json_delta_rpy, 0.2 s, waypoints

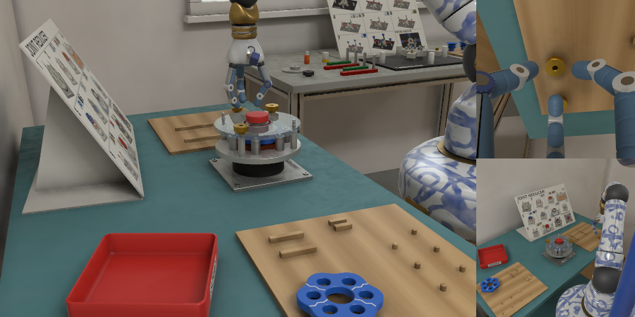R 352 -457 55, 0 -1 -100, 81 -59 1, 40, tips 0 -28 147, 24 14 147, -24 14 146. Base. Camera 758 666 361, -30 -88 -36, -94 33 -3

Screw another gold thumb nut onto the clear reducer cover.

{"arm": {"position": {"x": 0.0, "y": 0.0, "z": -10.0}, "rotation": {"roll": -0.2, "pitch": 0.0, "yaw": -0.8}, "thumb": {"thumb_x": 0.0, "thumb_y": -0.1, "thumb_z": 0.0}, "index": {"index_x": 0.2, "index_y": -0.2, "index_z": 0.0}, "middle": {"middle_x": -0.1, "middle_y": 0.0, "middle_z": -0.1}}, "base": {"forward": 0.1, "left": 0.2, "turn_left": 0.0}}
